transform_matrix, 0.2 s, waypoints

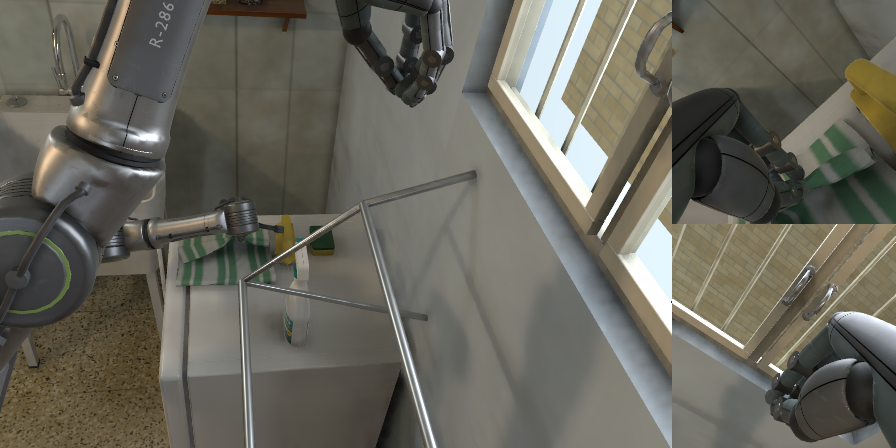R 668 4 921, 28 0 -96, 96 0 28, 0, tips 18 54 146, 27 61 150, 5 59 148, -15 61 145, -33 63 130. L 538 680 74, -12 20 -97, -9 -98 -19, 0, tips 19 -44 149, 28 -60 150, 4 -58 149, -15 -58 145, -33 -60 130. Camera 503 -491 1190, 18 72 -67, 98 -15 11
right matrix: 0.000 0.961 0.275 0.668 1.000 0.000 -0.002 0.004 -0.002 0.275 -0.961 0.921; gripper: 0.000; thumb: 0.018 0.054 0.146; index: 0.027 0.061 0.150; middle: 0.005 0.059 0.148; ring: -0.015 0.061 0.145; little: -0.033 0.063 0.130
left matrix: 0.989 -0.089 -0.118 0.538 -0.064 -0.978 0.196 0.680 -0.133 -0.187 -0.973 0.074; gripper: 0.000; thumb: 0.019 -0.044 0.149; index: 0.028 -0.060 0.150; middle: 0.004 -0.058 0.149; ring: -0.015 -0.058 0.145; little: -0.033 -0.060 0.130

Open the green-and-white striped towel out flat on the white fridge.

right matrix: 0.000 0.961 0.276 0.668 1.000 0.000 -0.002 0.003 -0.002 0.276 -0.961 0.920; gripper: 0.001; thumb: 0.021 0.077 0.135; index: 0.023 0.045 0.142; middle: 0.005 0.053 0.145
left matrix: 0.987 -0.145 -0.066 0.537 -0.127 -0.965 0.231 0.655 -0.097 -0.220 -0.971 0.095; thumb: 0.021 -0.076 0.134; index: 0.023 -0.041 0.141; middle: 0.005 -0.050 0.144
